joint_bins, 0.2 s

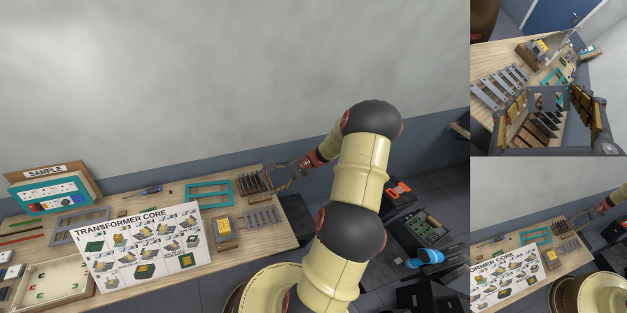R joints 34 36 17 98 46 81 -29, 503 -83 919, -2 88 -47, 60 39 70, 95. Torso joints 179. Base. Camera 54 170 1669, 64 -15 -75, -22 -97 0

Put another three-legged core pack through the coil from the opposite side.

125 114 132 139 125 114 105 175 128 128 128 128
